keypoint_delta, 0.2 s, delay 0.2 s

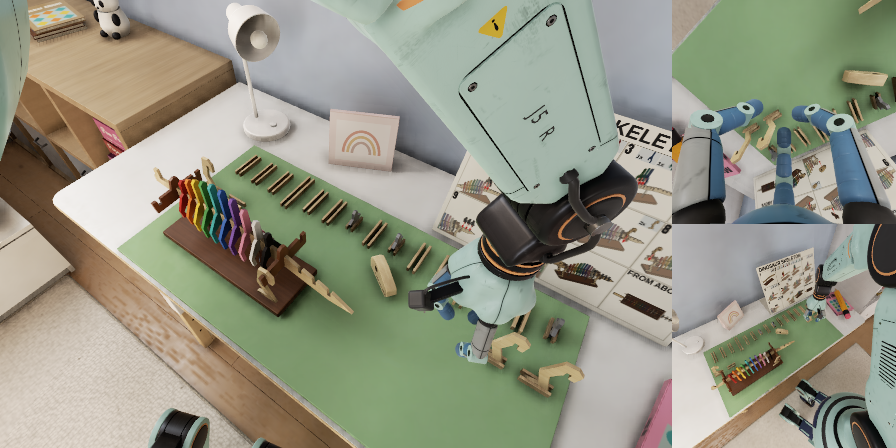R 166 454 208, -2 100 1, 16 0 99, 33, tips 0 -35 147, 16 10 147, -17 10 147. Base. Camera 600, 0 78 63, 100 0 0

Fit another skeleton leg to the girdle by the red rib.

R573504477534499508476499492t500500500i500500500m501499499 B500500500
